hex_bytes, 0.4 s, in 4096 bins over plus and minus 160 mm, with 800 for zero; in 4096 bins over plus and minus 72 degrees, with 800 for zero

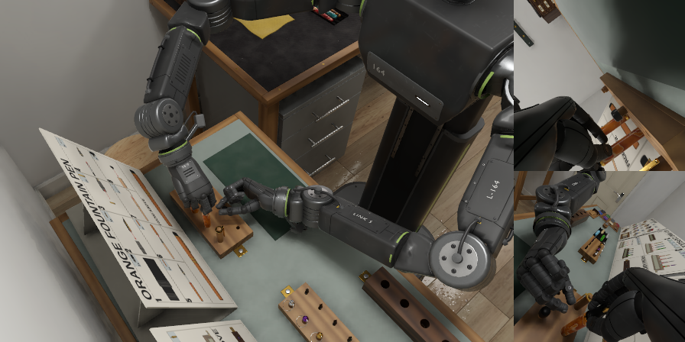R -105 807 492, 4 100 -5, 57 -7 -82, 5, tips 12 30 104, 20 47 105, 5 48 105, -8 36 47, -18 35 42. L -70 844 504, -90 14 -41, 41 0 -91, 0, tips 12 -32 104, 13 -47 105, 5 -37 62, -8 -34 56, -18 -33 50. Base. Camera 917, 0 81 58, 100 0 0

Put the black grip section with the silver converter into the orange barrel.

7F08067F980B81F802DEF7E578781F81185F81B80084480F8008008008008008007FC7F28C4800800800FFF800800800800800800800800800800800800800800800800800800
